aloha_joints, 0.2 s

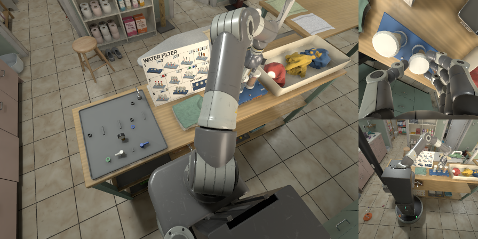R joints 32 58 -35 73 15 70 -32, 478 -533 161, 1 0 -100, 51 -86 0, 53, tips 0 -36 176, 30 27 177, 0 40 178, -30 27 177. Torso joints 902. Base. Head -26 60. Camera 0 127 894, 45 -22 -87, -44 -90 0
[0.561, 1.006, -0.606, 1.266, 0.259, 1.227, -0.551, 0.35, 0.000, -0.036, 0.176, 0.030, 0.027, 0.177, 0.000, 0.040, 0.178, -0.030, 0.027, 0.177, 0.902, 0.000, 0.000, 0.000, -0.454, 1.046]

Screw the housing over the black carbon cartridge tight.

[0.500, 1.045, -0.720, 1.268, 0.354, 1.264, -0.127, 0.25, 0.000, -0.026, 0.173, 0.030, 0.026, 0.177, 0.000, 0.027, 0.176, -0.030, 0.025, 0.177, 0.902, 0.000, 0.000, 0.000, -0.453, 1.046]
